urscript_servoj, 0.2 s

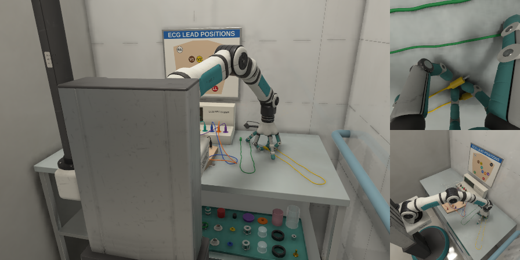R joints 25 68 59 0 53 31, 684 -294 0, 0 0 -100, 55 -83 0, 26, tips 0 -21 132, 113 -37 129, 12 17 132, -13 18 133, -113 -37 129. Torso joints 753. Base. Camera -580 -251 570, 91 23 -35, 23 -97 -3
servoj([0.4411, 1.1877, 1.0296, -0.0002, 0.9245, 0.5442])
rq_move(213)
set_thumb([0.000, -0.021, 0.132])
set_index([0.113, -0.037, 0.129])
set_middle([0.012, 0.017, 0.132])
set_ring([-0.013, 0.018, 0.133])
set_little([-0.113, -0.037, 0.129])
set_torso([0.753])
set_base([0.000, 0.000, 0.0000])

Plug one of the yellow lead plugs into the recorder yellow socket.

servoj([0.4389, 1.1914, 1.0346, -0.0013, 0.9117, 0.5498])
rq_move(220)
set_thumb([0.000, -0.020, 0.132])
set_index([0.113, -0.037, 0.130])
set_middle([0.012, 0.016, 0.132])
set_ring([-0.012, 0.017, 0.133])
set_little([-0.113, -0.036, 0.129])
set_base([0.000, 0.000, -0.0002])
